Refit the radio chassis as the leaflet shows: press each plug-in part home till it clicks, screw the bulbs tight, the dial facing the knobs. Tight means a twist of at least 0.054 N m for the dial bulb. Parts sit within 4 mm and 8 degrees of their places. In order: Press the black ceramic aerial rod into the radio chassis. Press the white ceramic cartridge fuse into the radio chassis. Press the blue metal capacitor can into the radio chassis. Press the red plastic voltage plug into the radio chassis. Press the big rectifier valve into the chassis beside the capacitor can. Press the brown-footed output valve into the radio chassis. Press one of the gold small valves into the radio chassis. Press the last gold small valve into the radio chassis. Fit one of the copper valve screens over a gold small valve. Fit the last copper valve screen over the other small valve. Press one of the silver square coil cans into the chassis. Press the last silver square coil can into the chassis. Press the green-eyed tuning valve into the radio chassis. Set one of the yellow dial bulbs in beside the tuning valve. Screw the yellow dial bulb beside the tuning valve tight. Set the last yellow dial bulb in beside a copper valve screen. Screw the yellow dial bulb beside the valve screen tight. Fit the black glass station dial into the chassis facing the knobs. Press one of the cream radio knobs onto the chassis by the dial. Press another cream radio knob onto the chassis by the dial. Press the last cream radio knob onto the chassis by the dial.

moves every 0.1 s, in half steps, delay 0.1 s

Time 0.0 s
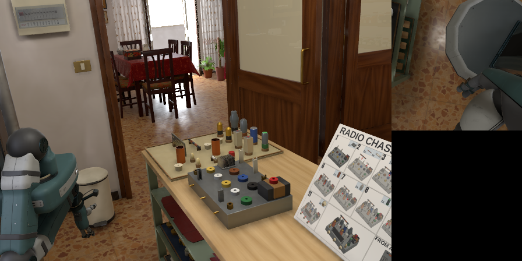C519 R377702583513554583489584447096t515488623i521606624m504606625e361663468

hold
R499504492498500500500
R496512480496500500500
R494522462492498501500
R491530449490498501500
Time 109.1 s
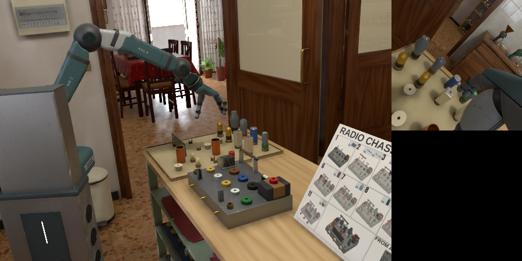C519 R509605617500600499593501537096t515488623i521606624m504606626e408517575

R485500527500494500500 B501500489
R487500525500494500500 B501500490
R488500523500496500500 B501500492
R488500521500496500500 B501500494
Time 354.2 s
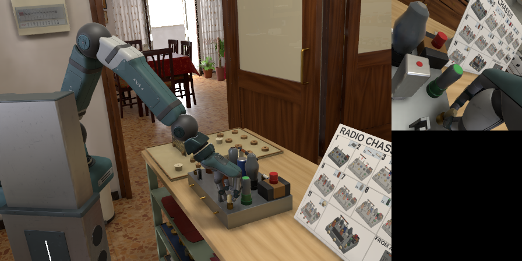C519 R516629482500600499593500462002t515534624i516559625m507544566e429516515

hold
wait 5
Rt501504499i501496499m500500501
Rt500496500i500504500m500500502
Rt498496500i501505500m500500503
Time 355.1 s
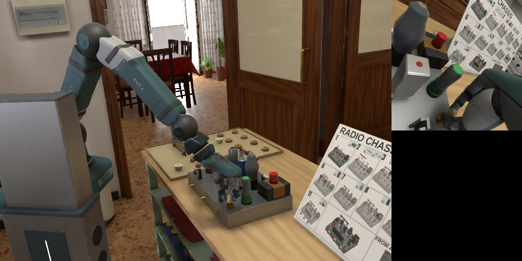C519 R516629482500600499593500462004t514533624i516560625m507544564e429516515

Rt494498500i505503500m500500503
Rt490502500i509499500
Rt489505500i510495500m500500502
Rt493506500i507494500
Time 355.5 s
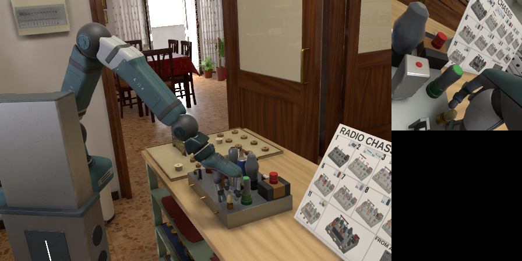C519 R516629482500600499593500462005t505533624i525561625m507544567e429516515

Rt500508499i501493499m500500502
Rt506510499i496491498
Rt509510498i495490497
Rt509505500i496493498
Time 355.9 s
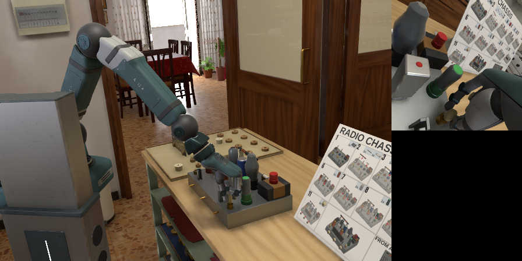C519 R516629482500600499593500462000t505540624i525555625m507544569e429516515

Ri497494498m500500501
Rt509505499i497494498
Ri496494497
Rt509506498i496493497
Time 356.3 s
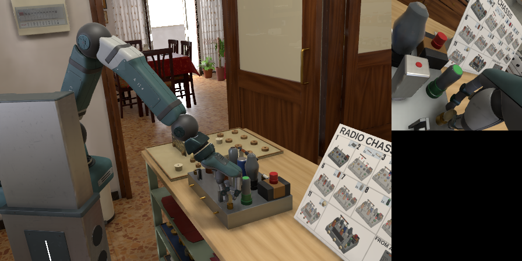C519 R516629482500600499593500462000t507538625i522557625m507544570e429516515

Rt509507497i496492496
Rt510508497i497492497
Ri498491497
Rt508510497i499491497
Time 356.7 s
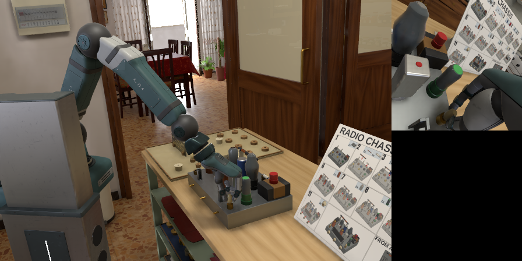C519 R516629482500600499593500462001t512535624i517559625m507544570e429516515

Rt504498500i499502500
Rt503495500i499505500
Rt501495500
Rt497497500i502503500
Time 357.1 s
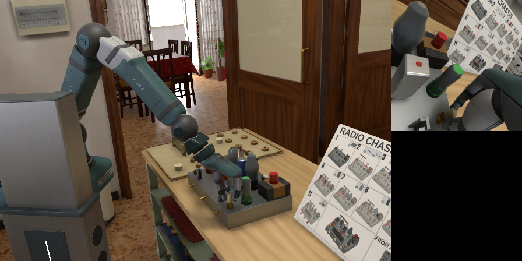C519 R516629482500600499593500462007t515531625i516562625m507544570e429516515

R500500500t491501500i507500500
Rt488505500i511496500
Rt489507500i510494500
Rt496507499i504493499
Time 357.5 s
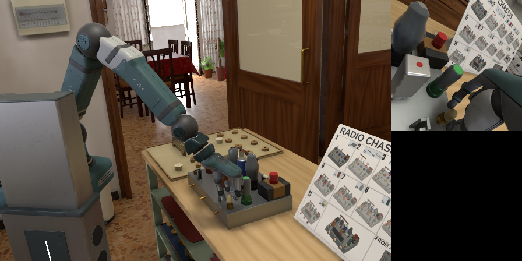C519 R516629482500600499593500462003t503534625i526560625m507544570e429516515

Rt504509499i498492498
Rt509510498i495490497
Rt510506499i496493498
Ri496494498
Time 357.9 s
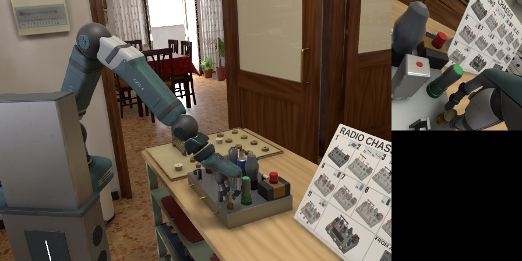C519 R516629482500600499593500462000t505540624i525555625m507544570e429516515

hold
Rt508506498i496494497
Rt509506498
Ri496493497
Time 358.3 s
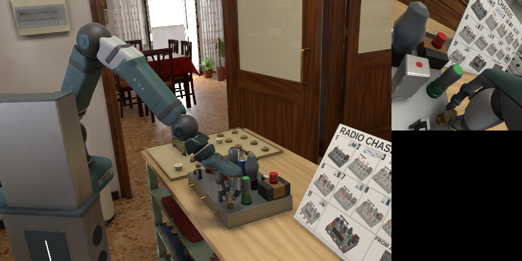C519 R516629482500600499593500462000t508537624i521557625m507544570e430516515

Rt509508497i496492497
Rt509509497
hold
Rt504499500i499501500
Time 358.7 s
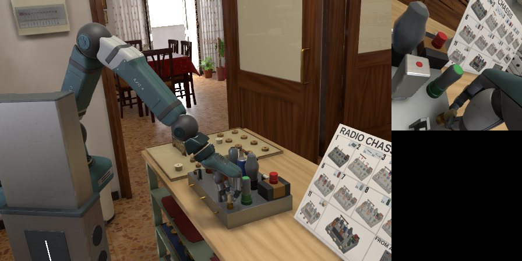C519 R516629482500600499593500462001t513535625i516559625m507544570e430516515

Rt503497500i499504500
Rt502495500i499505500
R500500500t500497500i501504500
Rt494499500i506501500
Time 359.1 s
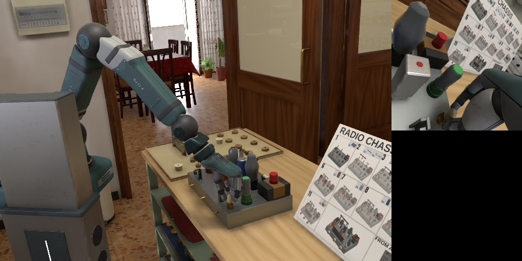C519 R516629482500600499593500462008t515530625i516563625m507544570e429516515

Rt489503500i510497500
Rt488506500i511494500
Rt493507499i506494499
Rt501508499i500493499
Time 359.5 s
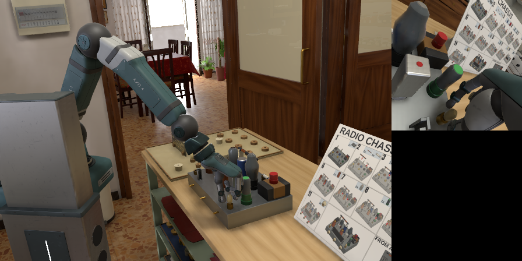C519 R516629482500600499593500462001t503535625i528559625m507544570e430516515

Rt507510499i495490498
Rt509510498i495490497
Rt508505500i496493498
Rt508505499
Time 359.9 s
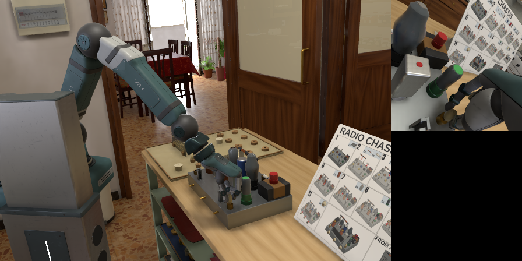C519 R516629482500600499593500462000t506539624i525555625m507544570e430516515

Rt509505499i497494497
Rt509506498i496493497
Rt509507497i495493496
Rt510508497
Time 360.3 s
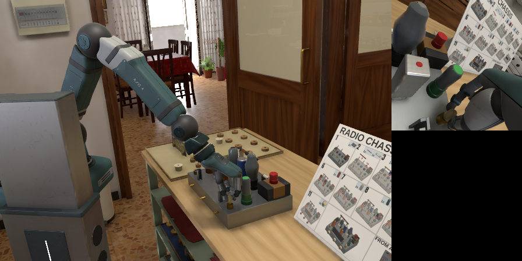C519 R516629482500600499593500462000t508537624i521558625m507544570e430516515

Ri497492497
Rt509509497
hold
Rt505497500i498502500
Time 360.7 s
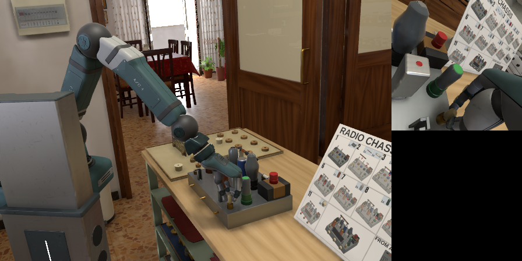C519 R516630482500600499593500462001t510536624i517559625m507544570e430516515

Rt505494500i498505500
Rt504495500
R500500500t498498500i504503500
Rt491501500i509499500
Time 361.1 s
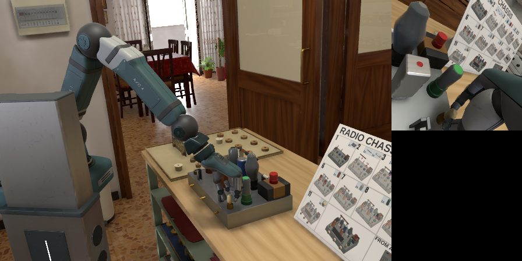C519 R516629482500600499593500462008t514530624i516563625m507544570e430516515

Rt488505500i511496500
Rt490507500i508494499
Rt498508500i503493499
Rt505509499i497491498
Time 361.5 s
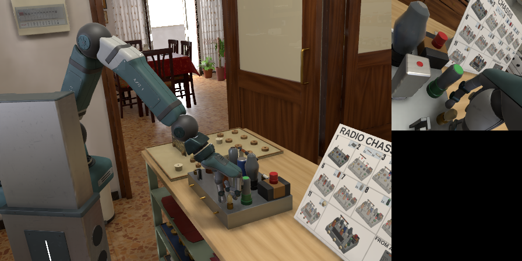C519 R516630482500600499593500462000t502537624i527557625m507544570e430516515

Rt509510499i495490498
Rt509506499i496493498
Ri496494498
Rt508505499
Rt509505499i496494497
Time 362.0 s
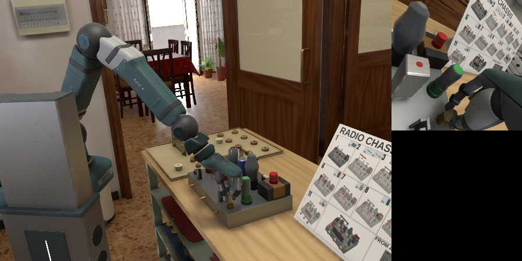C519 R517629482500600499593500462000t505539624i524555625m507544570e430516515

Rt510506498i496494497
Rt511506498i496493497
Rt512507498i497493497
Ri498492497
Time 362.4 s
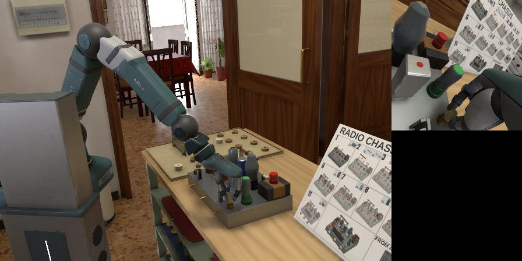C519 R517630482500600499593500462000t507538624i519557625m507544570e430516515

hold
Rt508496501i498502500
Rt507493501i498505500
Rt507493501i498506500
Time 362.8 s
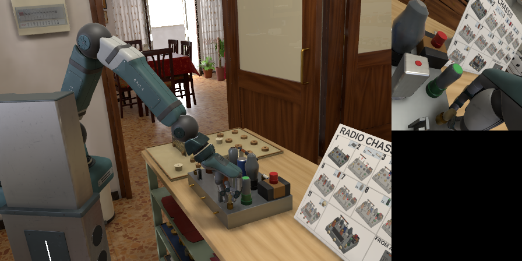C519 R516630482500600499593500462002t510535624i516559625m507544570e430516515

R500500500t501496500i502504500
Rt494500500i507501500
Rt489504500i511497500
Rt488506500i510494500
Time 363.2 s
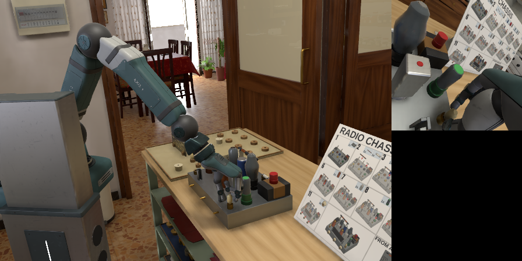C519 R516630482500600499593500462008t511531625i520564625m507544570e430516515

Rt494507499i505493499
Rt502509499i499492499
Rt508510498i495490497
Rt509509498i495490497
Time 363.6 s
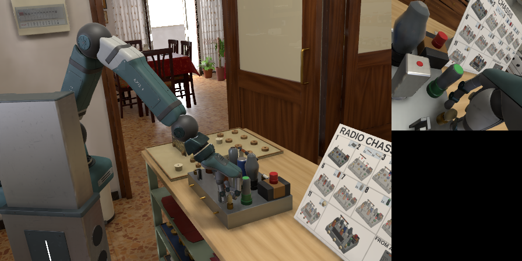C519 R516630482500600499593500462000t504539624i526555625m507544570e430516515

Rt508505500i496494498
Rt509504500
Rt509505499i496494497
Rt510505498i496494497
Rt510506498i496493497
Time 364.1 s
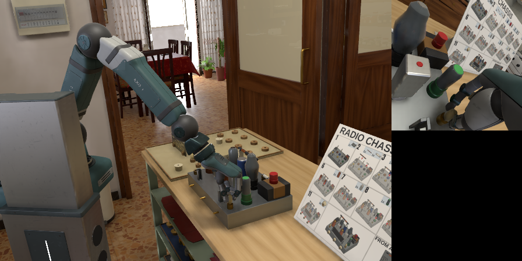C519 R517630482500600499593500462000t506539624i522556625m507544570e430516515

Rt511506498i496493497
Rt511507498i497492497
Rt511507498
hold
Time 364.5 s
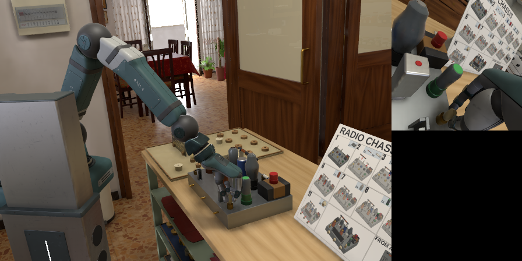C519 R517630482500600499592500462000t508539623i517558625m507544570e430516515

Rt508494501i499504500
Rt508491501i499507500
Rt506492501i500506500
Rt497498500i505502500
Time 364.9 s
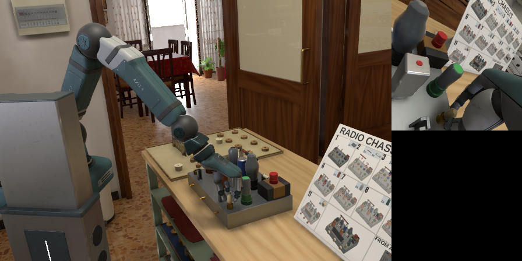C519 R516630482500600499593500462008t515531624i516563625m507544570e430516515

Rt490502500i509498500
Rt488506500i511495500
Rt492507500i507494500
Rt499508499i502493499
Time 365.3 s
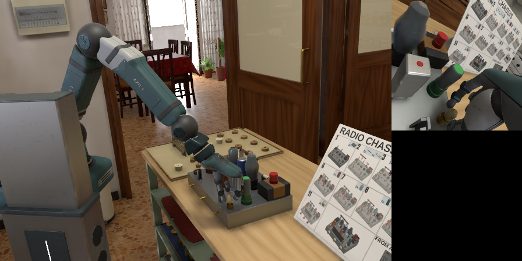C519 R516630482500600499593500462002t503535625i527559625m507544570e430516515

Rt505509499i496491498
Rt509510498i495490497
Rt509505499i496493498
hold
Ri496494498
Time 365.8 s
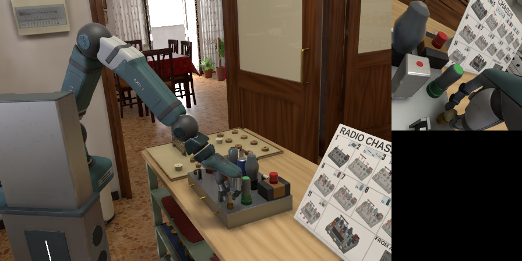C519 R516630482500600499593500462000t506539624i524555625m507544570e430516515

Rt509505498i496494497
Rt510506498i496494497
Rt511506498i496493497
Ri496493497
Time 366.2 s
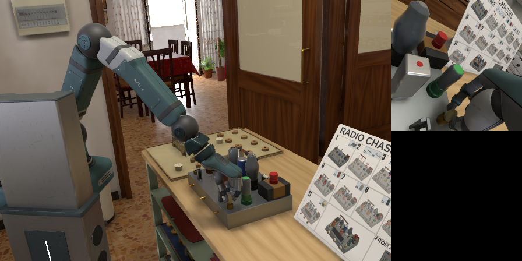C519 R517630482500600499593500462000t507538623i520557625m507544570e430516515

Rt511507498
Rt511507498
Rt508495501i499503500
Rt508492501i499506500
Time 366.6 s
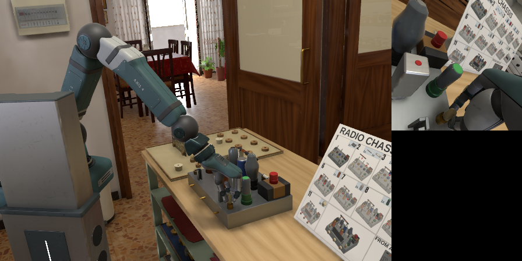C519 R516630482500600499592500462000t509537623i516558625m507544570e430516515

Rt507493501i499506500
R500500500t499497500i502503500
Rt491500500i507500500
Rt488504500i511496500
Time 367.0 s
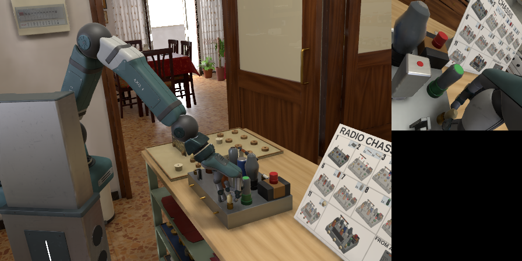C519 R516630482500600499593500462008t511530624i519563625m507544570e430516515

Rt490506500i510494500
Rt496508500i504493500
Rt504509499i498491498
Rt508511498i494490497
